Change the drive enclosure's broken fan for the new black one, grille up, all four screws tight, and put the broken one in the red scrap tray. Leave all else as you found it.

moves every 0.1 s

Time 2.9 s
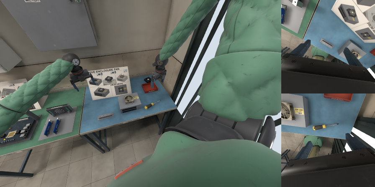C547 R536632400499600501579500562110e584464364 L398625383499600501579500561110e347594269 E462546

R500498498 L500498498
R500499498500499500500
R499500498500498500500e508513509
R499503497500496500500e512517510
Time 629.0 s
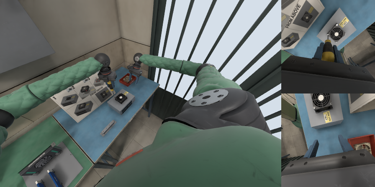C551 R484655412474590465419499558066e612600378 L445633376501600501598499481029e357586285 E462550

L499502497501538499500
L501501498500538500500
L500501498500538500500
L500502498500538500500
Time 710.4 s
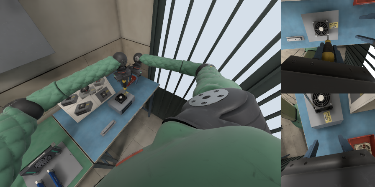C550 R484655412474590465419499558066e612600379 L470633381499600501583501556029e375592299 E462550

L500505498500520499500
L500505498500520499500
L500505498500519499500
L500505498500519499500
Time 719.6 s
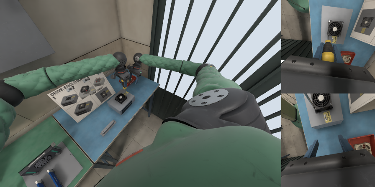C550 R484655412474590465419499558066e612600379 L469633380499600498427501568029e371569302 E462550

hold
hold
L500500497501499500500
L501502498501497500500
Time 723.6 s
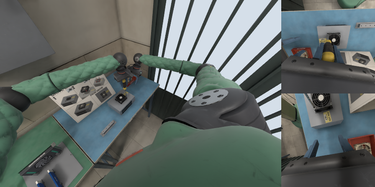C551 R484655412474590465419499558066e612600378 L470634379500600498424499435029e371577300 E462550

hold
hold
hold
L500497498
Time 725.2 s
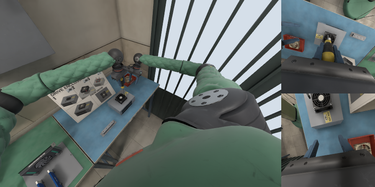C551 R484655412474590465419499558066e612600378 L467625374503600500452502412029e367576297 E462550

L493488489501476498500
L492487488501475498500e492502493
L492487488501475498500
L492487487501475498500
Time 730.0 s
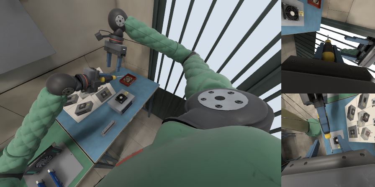C550 R464580360475590465419499558060e587587395 L458589353550547573528412537029e357636241 E462550

R500501497
R499503496
R497507495
R496510494
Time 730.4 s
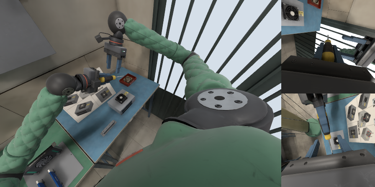C550 R463583359475590465419499558060e587588395 L458589353550547573528412537029e357636241 E462550

R496511493
R497511493
R497511493
R497511493
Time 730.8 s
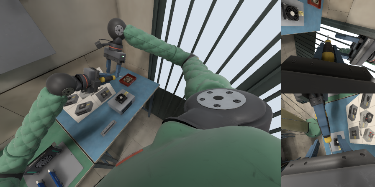C550 R462588356475590465419499558060e587590394 L458589353550547573528412537029e357636241 E462550

R496511493
R496511494
R497508495
R498505496
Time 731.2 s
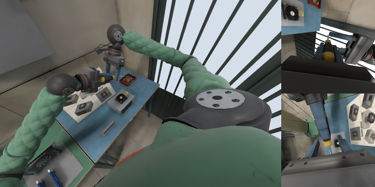C550 R460593355475590465419499558060e586593393 L458589353550547573528412537029e357636241 E462550

hold
hold
R500498498500500500460
R500499498500500500460
R500499498500500500460
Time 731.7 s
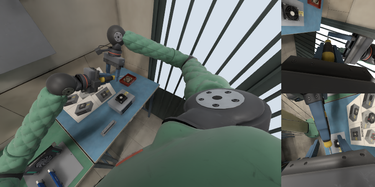C550 R460593355475590465419499558059e586593393 L458589353550547573528412537029e357636241 E462550

R500498498500500500460
R500498498500500500463
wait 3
L500498498500500500500
hold
hold
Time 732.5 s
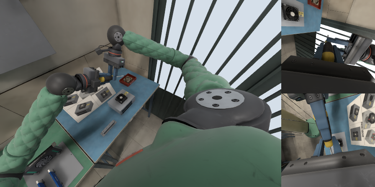C550 R460593355475590465418500558026e586593393 L457589353550547573528412537029e357636241 E462550

hold
L500498498
hold
hold
hold
L500499498500500500537
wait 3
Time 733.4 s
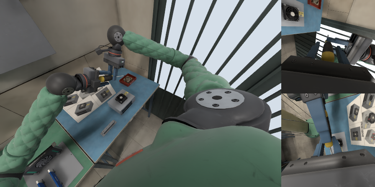C550 R460593355475590465419500558026e586594393 L457589353550547573528412537065e357636241 E462550

hold
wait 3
L498497494
L496495490500501499500
L493492486
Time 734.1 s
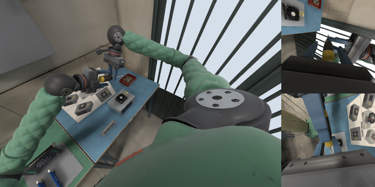C550 R460593355475590465419500558026e586593393 L456588351551547573528412537066e356636240 E462550

L490489483
R501499500 L488488481
R503501503 L487487481
R507504508 L488487481
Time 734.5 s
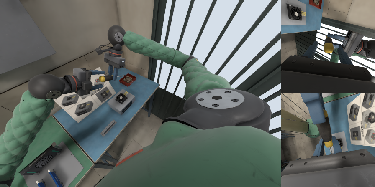C550 R461594356475590465419500558026e588593393 L452584345551546572528411537066e351633235 E462550

R510507513 L488487481500500500540
R514511517501500499500 L488488481500500500540
R517515520 L488488482500500500540
R518520522503498499500 L491490486
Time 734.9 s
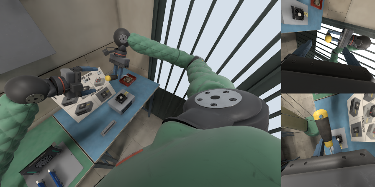C550 R467599363475591466418500558026e597592390 L446579337551546573528411537110e346630228 E462550

R519525524504497498500 L494493490
R519529524505497497500 L497496494
R519532523506497497500
R519532523506496497500
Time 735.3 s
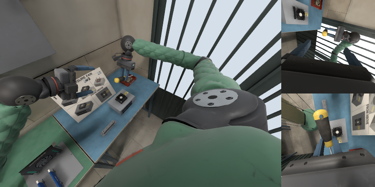C550 R475612374480593471416499554026e607591386 L445577335551546573528411537109e345628226 E462550

R519532522506496497500
R520533522507496496500
R519533521507496496500
R519532522506496497500 L499499498
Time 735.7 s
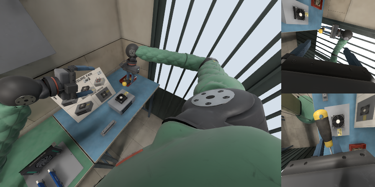C550 R483627384486597478413499548026e614591382 L445578335551547572528412537109e345628226 E462550

R519533522506496497500
R519533522507496497500
R518532522507496497500
R518531522506496497500
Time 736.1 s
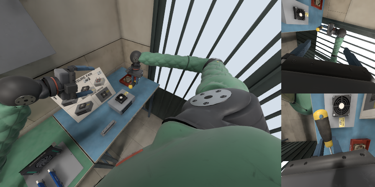C550 R491642395492599486410498543026e619590379 L445578335551547572528412537109e344628226 E462550

R519533523506496497500
R519532522507496497500
R519534521506496496500
R516535518506497497500
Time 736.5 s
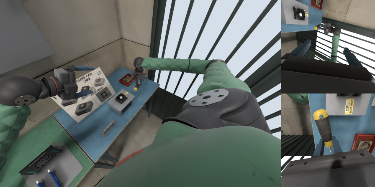C550 R499657405497600494407500537026e622591377 L444578335551547572528412537109e344628226 E462550

R512536515505498498500
R509538511504498499500
R506538507502498499500e492513500
R503537503
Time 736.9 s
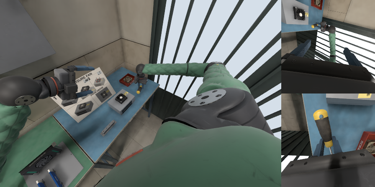C550 R503674410500600498406500534026e622594376 L444578335551547572528412537109e344628226 E462550

R501533500501500500500
R501527498
R501521498
R500512499
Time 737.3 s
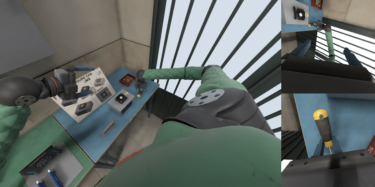C550 R504687411500600499406500534026e620599375 L444578335551547572528412537109e344628226 E462550

R500506499
R500501499
hold
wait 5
R500499499
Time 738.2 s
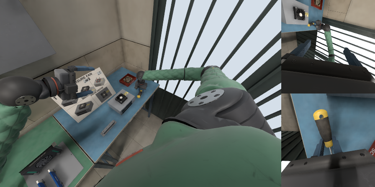C550 R504689411500600499406500534026e620600375 L444578335551547572528412537109e344628226 E462550

R500501499
R500503498
R500504498
R500503498
